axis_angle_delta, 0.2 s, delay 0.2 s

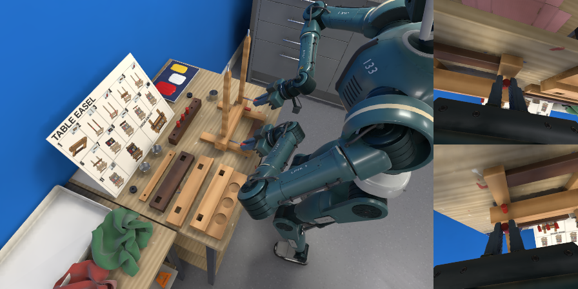R 396 -98 97, 70 1 -71, -2 100 -1, 13. L 377 81 42, 70 2 -71, -3 100 0, 13. Base. Camera 248 690 921, 21 -53 -82, -92 -39 1

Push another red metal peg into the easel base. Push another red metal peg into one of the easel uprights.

right position: 0.4 0.0 0.0; gripper: 0.0
left position: 0.4 0.0 0.0; gripper: 0.0
base: 0.0 0.0 0.0
